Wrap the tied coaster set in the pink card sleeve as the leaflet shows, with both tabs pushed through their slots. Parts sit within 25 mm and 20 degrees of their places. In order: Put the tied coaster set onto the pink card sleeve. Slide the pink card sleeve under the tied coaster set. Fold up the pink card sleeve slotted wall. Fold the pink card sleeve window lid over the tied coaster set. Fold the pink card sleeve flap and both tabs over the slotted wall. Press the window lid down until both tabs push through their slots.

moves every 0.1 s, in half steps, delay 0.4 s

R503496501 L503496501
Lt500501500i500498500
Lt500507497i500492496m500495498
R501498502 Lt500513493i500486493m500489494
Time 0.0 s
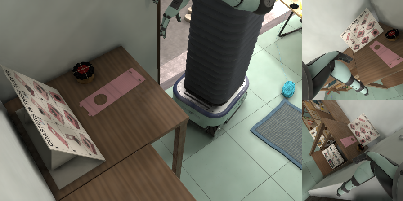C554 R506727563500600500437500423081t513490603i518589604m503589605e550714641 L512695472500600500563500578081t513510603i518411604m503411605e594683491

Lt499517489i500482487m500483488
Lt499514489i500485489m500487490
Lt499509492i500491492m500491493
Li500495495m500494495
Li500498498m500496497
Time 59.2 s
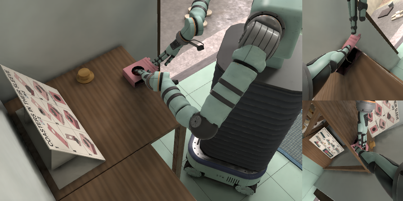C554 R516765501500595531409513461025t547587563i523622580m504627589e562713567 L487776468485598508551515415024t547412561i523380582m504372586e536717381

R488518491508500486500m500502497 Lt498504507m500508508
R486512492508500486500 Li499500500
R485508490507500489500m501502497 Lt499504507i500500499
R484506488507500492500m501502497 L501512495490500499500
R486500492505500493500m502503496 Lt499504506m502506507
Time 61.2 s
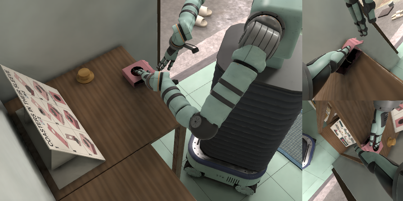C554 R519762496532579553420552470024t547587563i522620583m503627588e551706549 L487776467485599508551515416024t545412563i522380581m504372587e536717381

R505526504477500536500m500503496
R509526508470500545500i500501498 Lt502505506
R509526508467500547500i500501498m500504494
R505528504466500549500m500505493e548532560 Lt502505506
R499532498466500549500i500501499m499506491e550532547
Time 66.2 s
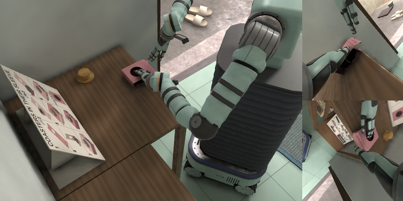C554 R510760510530580552420551469025t547587563i522621581m504627588e550699558 L487776467485599508551515415024t542412562i522380581m504371586e536717381

Lt500504505m500506506
R497506499501500497500 Lt500503505m500502502
R493518495504498495500 Lt501504505m500502501
R486528492504498495500 L501514497t498501504m500501500
R481534488 Lt501503504m500501500
R485534490494500510500m500502497 Lt500503504m500501500
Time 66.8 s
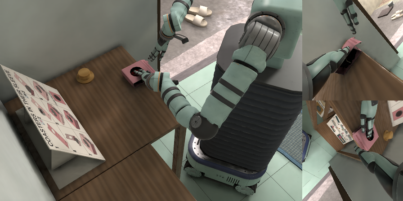C554 R510760510530580552420551469024t547587563i522621581m504627589e550699558 L487776467484598508551515415024t542412563i522380581m504372587e537717381

R495532499482500529500m500503496 Lt499502504m500502500
R503530505473500541500m500504495 Lt500503505m500502499
R508524507467500547500m499505493 Lt501503505m500505502
R507524508468496548500m499506492 Lt499503505m501502500
R501530506473492550500m500506491 Lm501498497
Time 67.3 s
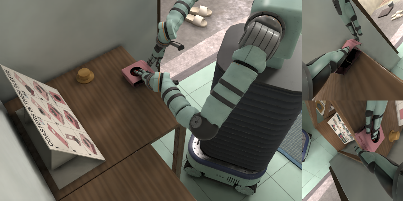C554 R506769507528581552419549468023t547587563i522621581m504625591e552705555 L487776467484598508551515415024t542412562i522380581m504372586e537717381

R496534505479490551500m500507490 Lm502501501
R489536502482490552500m500507490e555546519 Li500501501m502502503
R483534498484492553500m501506490e552548502 Lt500503505m500499501
R480530498485494555500e554554490 Lt501503505m500500502
R480524493485494550500m502505491 Lt501503505i501501501m501501502
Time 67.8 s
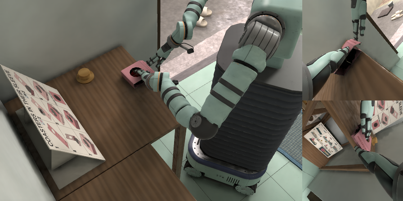C554 R505778508487595527409499458024t547587563i522621581m503625591e566716571 L487777467485599508551514415023t540411562i522380581m503372583e536717381

R479516491485496546500m500501500
R482502492486498536500m500499503 Lt500503505m501502503
R490492494490500522500 Lt501504505i501500501
R497488499495500512500m499499502 Lt500503505
R502486503 Lt501503505i502501502
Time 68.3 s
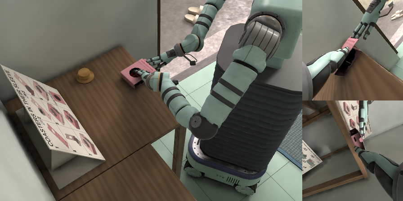C554 R499786506444582510423452457026t547587563i522621581m504631581e579729567 L487777467485599508551514415023t540411562i522380581m504371584e536717381

R507496500488500495500m499501499 Lt500503505i502500501
R512514489465500483500m499501498 Lt501503505
R521518493467500475500m499501498 Lt500503505i501501501
R532506512495500471500e498482533 Li500503503
R540484521514500469500e487464549 Li501500500
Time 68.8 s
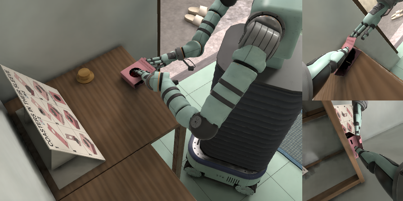C554 R498785505433574504431439461025t547587563i522621581m504628587e582731566 L487777467485599508551515415023t540411562i522379582m504371585e536717381

R546466520522500466500e480456549 Li501500499m500502503
R541450511524500465500e466452538
R530438499525500463500e452450521
R516434491526500462500e443452501 Li500503503m501501502
R505434485527498463500e437454483 Li501499499m501502502
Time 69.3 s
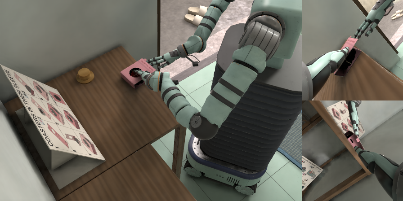C554 R506785507454589498417455467026t547587563i522621581m503629585e581726575 L487776467484598508551515415023t540411562i523380582m504371585e536717381

R496444481527498463500e433456467 Li501499498
R485456478527500463500
R485470478520500470500 Li501500498
Li501500498m501501501
R499494498 Li501499497
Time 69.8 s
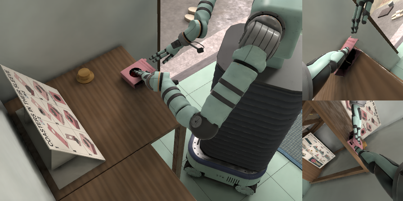C554 R512770506484597520408493460026t547587563i522621581m503629585e566713573 L487776467484598508551515415023t539411563i522380582m504371586e537717381

Li501499497
Lt500502504i501500497m501501500
R494490506512496493500 Li500503500
R484476516533490481500 Li500500497m501501500
R477468520543490471500 Lt502503504i500499499m501501500
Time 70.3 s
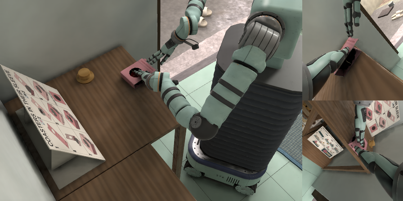C554 R511765503500595531409513461026t547587563i522621581m503629585e560710567 L487776467484598508551515415023t540411563i523380582m504371586e537717381

R475466517541496463500 Li500498499m501501499
R476466511535500461500 Li500499500m501501499
R480472505530500464500 Lt503504504i499500502m501502500
R484490500523500473500 Lm500500498
R489510497515500482500 Lm500500497
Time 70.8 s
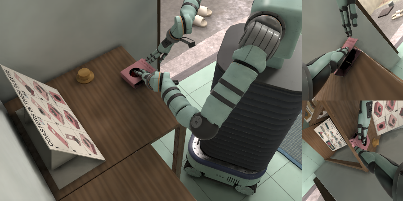C554 R507760507512584553415536462026t547587563i522621581m503629585e551701558 L487776467484598508551515415023t539411562i523379580m504371586e537717381

R494526497m501500501 Li500501500m500501498
R496536498499498503500 Lt501503505i500503503
R500534500495498507500 Lt502504505i500503503m500501503
R504526502492500509500m502497503 Lt500503505i501501500
R502514503492500507500m501497503 Lt501503505i501500499
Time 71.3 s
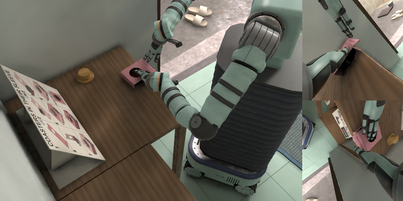C554 R503758508532564570428565473026t547587563i522621581m503629585e546698542 L487777467485599508551514415024t540411561i522379581m504370583e536717381

Rm501498501
Rm501502498 Li501500499
Rm501503496 Lt500503504i502500498m500501502
Li502500498
Rm500504495 Li501503502
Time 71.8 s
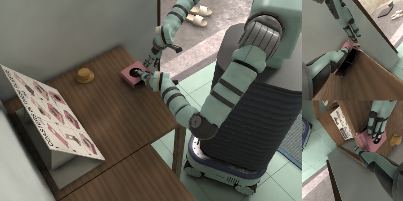C554 R503765508528569567425559470024t547587563i522621581m504626589e548701544 L487776467485599508551514415023t540411562i522380582m504371584e536717381

Rm500503496 Lt502503505i502501498
R500498500499500503500m500503496
Rm499503497 Li502502499
Lt501503505i501498496
Li500498499m499502502
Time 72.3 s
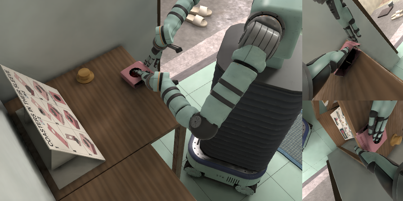C554 R503765508528569567425559470024t547587563i522621581m504626588e548701544 L487776467485599508551514415024t540411562i522380582m504370585e536717381

Rm499503496 Li499497499m499502503
Rm499504496
R501500502498500504500m499505495 Li499502503
R504512507487496517500 Lm500502502
R507524512476492535500m499504494
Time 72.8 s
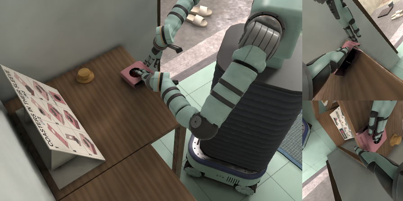C554 R503765508528569566425559470025t547587563i522621581m504627587e548701544 L487777467485599508551514415024t539411562i524378578m503370585e536717381

R509530516471490542500m499503496 Lm500502503
R508530514469490546500m499503496 Lm501502502
R503532510470490547500m499503495
R498534504470490547500m499503496 Lm501502502
R491534501469492550500e551540537 Lt502504505i500501501m501502502
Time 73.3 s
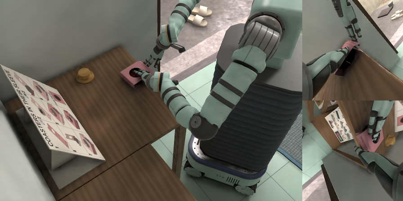C554 R503770509512580558417541461026t547587563i522621581m504630585e553706558 L487776467484598508551515415023t539411562i523379581m503371586e536717381

R485532497470494552500m500503496e551546521 Lm501503502
R483528494472494551500m501501498e553552504 Li500501502
R483524491472496548500m501500500e551554492 Lt503504505i500500501m501503503
R482518489474498543500 Lt501503505m501501502
R482512489475500537500m500498502 Lt502504505i499500500m501501501
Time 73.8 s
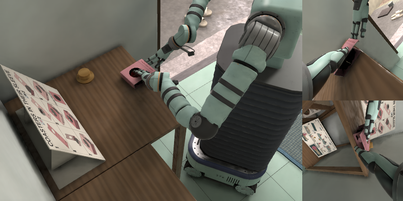C554 R501779509469590531414488450027t547587563i522621581m503631583e567717570 L487777467485599508551515415023t539411562i523380581m503370585e536717381

R486506492481500527500 Lt501503505i499502502m501502503
R493502492485500518500 Lm501504504
R503510494480500502500m499502498 Li500501500
R513520495476500486500
R524512505483500475500m499502497 Lm501504504
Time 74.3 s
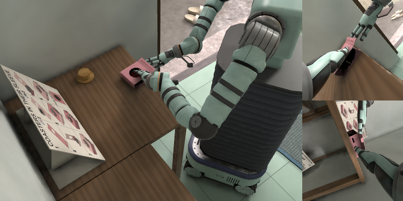C554 R496784506436577509428446457025t547587563i522621581m505628587e577729566 L487777467485599508551514415023t539411562i522379581m504371584e536717381

R535496517496502470500m500500499e499476542 Li500501502
R542474522512502468500e488462551 Lm501504505
R545458518522500466500m500500501e479454547
R535444508527500466500e462448531 Li500500501
R522436499528500465500e449448511 Lm501503504
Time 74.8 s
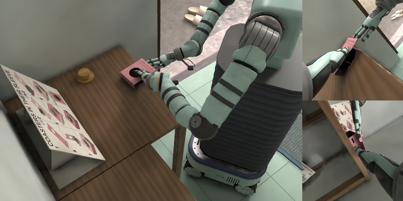C554 R499788505444583498423446466026t547587563i522621581m503629585e579728569 L487777467485599508551515415022t539411562i522380581m504371585e536717381

R513436490530500464500m500499500e442452492 Li500500499
R504440484529500467500e439456475 Li500501500m501504504
R493450479529498467500 Lt502504505m501503503
R486462476528498468500 Lm501503503
R492478482518500478500 Li501500499m501503504
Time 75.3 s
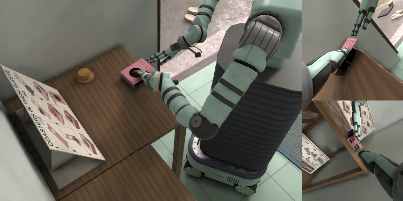C554 R509775508471594517411480459026t547587563i522621581m503629586e569715575 L487776467484598508551515415023t539411562i522379581m504371585e536717381

Lt501503505
Lt501503505i501499498
Lt500503504i501499498m500503503
R499496503502500499500 Li501499498m500504504
R498492501509500492500 L501514497497500502500i501500498m500503503
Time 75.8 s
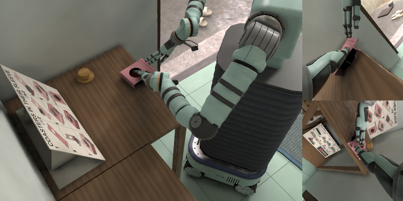C554 R508766504494593537410511457025t547587563i522621581m504629585e558708566 L487776467485598508551515415023t540411562i522380582m504371586e536717381

R497488499516498484500 L501516497501498506500t501503504i501500498
R496486498519498477500 L501516497500498504500i501500497m501503503
R495482496522500474500 L501512497497496502500t502503505i501499496
R495482496525500472500 L500510496494494501500i501498496
R494484494527500471500 L498510497493490500500i500500501m499502502
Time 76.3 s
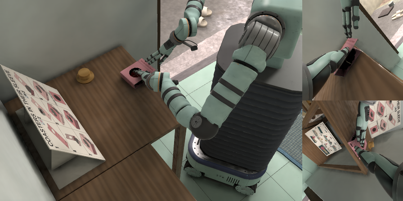C554 R508765504497591541411517458025t547587563i522621581m504629585e556707563 L487777467483598510551518416023t539411562i522380582m504372586e539718380

R492488493525500472500 L498510497493488500500t500503505
R491492492521500476500m500501500 L498510497491490501500
R489494493519500480500m501501500 L498510497488494495500m498501501
R489496493515500482500m501499501e487478445 L496508498486496492500
R492496493509500488500m502500500e489476460 L496508498484498493500m498501501
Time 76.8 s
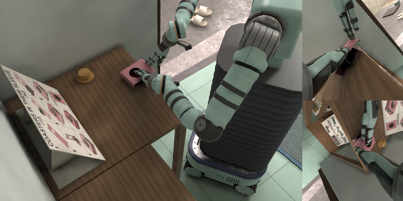C554 R507761503519577561420548465026t547587563i522621581m503629585e548700549 L486777467480597512555521419023t542411562i523379580m505372587e542722381

R494498497504500495500e493484479 L497508499485498495500
Rm502501499 L497510499
Rm502501498 Li499500500m497502502
hold
Rm502502498
